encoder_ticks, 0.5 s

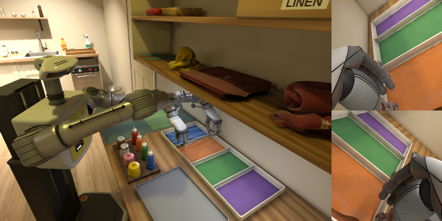R joints 113 7 -103 61 -88 93 -55, 618 113 80, 2 -3 -100, 58 -81 3, 22, tips 15 32 134, 25 70 136, 6 70 136, -11 44 71. L joints 64 40 -34 70 77 -74 -21, 811 225 73, 2 -2 -100, -62 78 -3, 21, tips 15 -32 134, 25 -70 135, 7 -70 135, -11 -43 71. Torso joints 578. Base. Camera 542 -709 699, -1 89 -46, 100 3 2
3339,2133,878,2738,1051,3111,1421,22,15,32,134,25,70,136,6,70,136,-11,44,71,2776,2505,1665,2843,2925,1206,1811,21,15,-32,134,25,-70,135,7,-70,135,-11,-43,71,578,0,0,2048

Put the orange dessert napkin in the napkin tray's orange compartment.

3334,2197,878,2817,1047,3091,1439,40,14,23,134,25,79,136,6,79,136,-11,43,71,2815,2460,1640,2786,2901,1208,1826,58,13,-13,134,25,-89,135,7,-89,135,-11,-44,71,578,0,0,2048
